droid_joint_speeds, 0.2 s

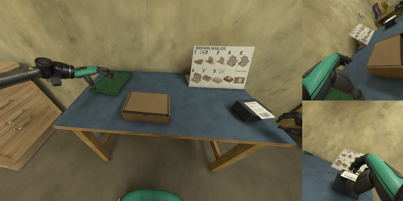R joints 41 89 -81 59 44 77 62, 431 -573 900, 64 54 -54, 59 10 80, 28, tips 15 26 124, 23 69 125, 6 69 125, -10 40 65, -21 39 59. L joints 107 70 -108 86 -27 41 108, 587 275 982, 26 -35 -90, -52 73 -44, 96, tips 15 12 123, 21 -106 124, 4 -107 125, -13 -107 122, -28 -104 102. Torso joints 233. Base. Head 3 36. Camera 147 3 1289, 72 4 -69, 5 -100 -1

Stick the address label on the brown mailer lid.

[0.07, -0.45, 0.06, -0.48, -0.08, 0.02, 0.02, 0.71, -0.002, 0.011, 0.003, -0.003, -0.003, 0.002, 0.000, -0.003, 0.003, 0.004, 0.000, 0.003, -0.005, 0.000, 0.003, 0.00, 0.00, 0.00, 0.00, 0.00, 0.00, 0.00, 0.00, 0.000, 0.000, 0.000, 0.000, 0.000, 0.000, 0.000, 0.000, 0.000, 0.000, 0.000, 0.000, 0.000, 0.000, 0.000, 0.000, 0.000, 0.000, 0.00, 0.00, 0.00]
